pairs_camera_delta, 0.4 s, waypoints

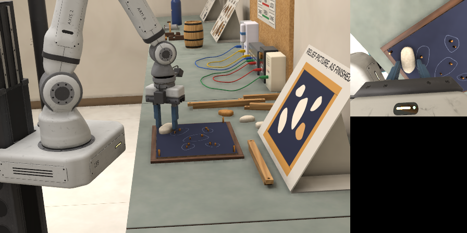R -26 23 1620, 5 95 30, 91 8 -41, 44. Camera 533, -5 -95 -30

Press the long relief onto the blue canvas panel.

position x=+0 y=+7 z=+2
